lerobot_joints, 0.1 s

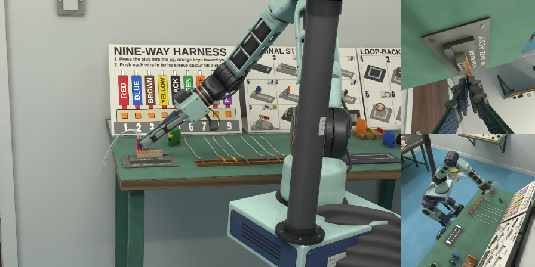R joints 39 34 34 115 55 40 -125, 536 118 58, 27 73 -63, -94 35 0, 5. Torso joints 230. Base. Camera -752 818 520, 79 -54 -28, -55 -83 5
{"j1.pos": 38.7, "j2.pos": 34.2, "j3.pos": 33.6, "j4.pos": 114.8, "j5.pos": 54.7, "j6.pos": 40.4, "j7.pos": -125.5, "grip.pos": 3, "t1.pos": 229.6, "forward.pos": 0.0, "left.pos": 0.0, "turn_left.pos": 0.0}

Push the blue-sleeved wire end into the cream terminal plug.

{"j1.pos": 38.7, "j2.pos": 34.1, "j3.pos": 33.6, "j4.pos": 114.8, "j5.pos": 54.7, "j6.pos": 40.4, "j7.pos": -125.5, "grip.pos": 14, "t1.pos": 229.6, "forward.pos": -0.3, "left.pos": -0.1, "turn_left.pos": 0.0}
